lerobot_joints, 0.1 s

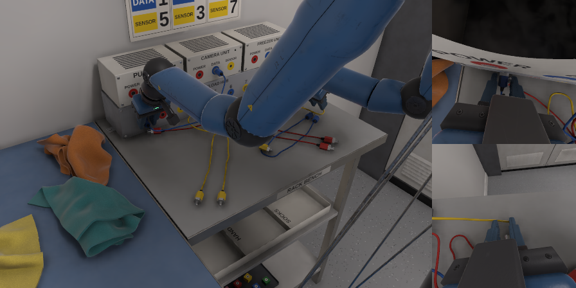R joints -12 7 86 -40 -95 92, 487 -275 40, 8 -63 -77, -99 -12 0, 23. L joints 4 23 69 2 -64 -5, 681 250 51, 48 0 -88, -1 -100 0, 29. Torso joints 777. Base. Camera -162 613 629, 65 -48 -59, -58 -82 2
{"right_j1.pos": -11.9, "right_j2.pos": 6.7, "right_j3.pos": 86.0, "right_j4.pos": -39.5, "right_j5.pos": -95.2, "right_j6.pos": 91.9, "right_grip.pos": 25, "left_j1.pos": 4.1, "left_j2.pos": 23.1, "left_j3.pos": 69.1, "left_j4.pos": 2.4, "left_j5.pos": -63.6, "left_j6.pos": -5.4, "left_grip.pos": 31, "t1.pos": 776.7, "forward.pos": 0.0, "left.pos": 0.0, "turn_left.pos": 0.0}

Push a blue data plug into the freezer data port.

{"right_j1.pos": -11.8, "right_j2.pos": 6.8, "right_j3.pos": 85.1, "right_j4.pos": -39.5, "right_j5.pos": -94.5, "right_j6.pos": 92.4, "right_grip.pos": 24, "left_j1.pos": 4.1, "left_j2.pos": 23.2, "left_j3.pos": 69.1, "left_j4.pos": 2.4, "left_j5.pos": -63.6, "left_j6.pos": -5.4, "left_grip.pos": 31, "t1.pos": 776.7, "forward.pos": -0.1, "left.pos": -0.1, "turn_left.pos": 0.0}
